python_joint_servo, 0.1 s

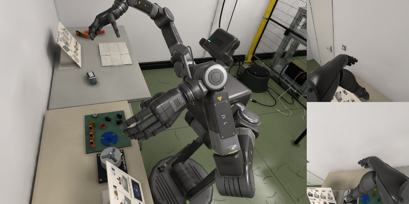R joints 7 120 28 94 -48 59 -117, 423 -320 1412, 28 74 -61, 91 -40 -7, 96, tips 15 -12 123, 21 106 124, 4 106 125, -13 107 122, -28 104 102. L joints 103 36 -40 104 50 -107 97, 497 187 1420, 60 -48 -64, -73 -66 -20, 96, tips 15 12 123, 21 -106 124, 4 -106 125, -13 -107 122, -28 -104 102. Torso joints 324. Base. Camera 653 534 1818, -38 -63 -67, -89 46 7
right.servo_j([0.129, 2.093, 0.487, 1.644, -0.844, 1.037, -2.034])
right.gripper.move(0.096)
right.move_thumb(0.015, -0.012, 0.123)
right.move_index(0.021, 0.106, 0.124)
right.move_middle(0.004, 0.106, 0.125)
right.move_ring(-0.013, 0.107, 0.122)
right.move_little(-0.028, 0.104, 0.102)
left.servo_j([1.798, 0.637, -0.695, 1.823, 0.872, -1.872, 1.685])
left.gripper.move(0.096)
left.move_thumb(0.015, 0.012, 0.123)
left.move_index(0.021, -0.106, 0.124)
left.move_middle(0.004, -0.106, 0.125)
left.move_ring(-0.013, -0.107, 0.122)
left.move_little(-0.028, -0.104, 0.102)
torso.move(0.324)
base.move(0.000, 0.000, 0.000)

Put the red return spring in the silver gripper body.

right.gripper.move(0.091)
right.move_index(0.018, 0.106, 0.124)
right.move_middle(0.004, 0.073, 0.119)
right.move_ring(-0.013, 0.087, 0.123)
right.move_little(-0.027, 0.096, 0.106)
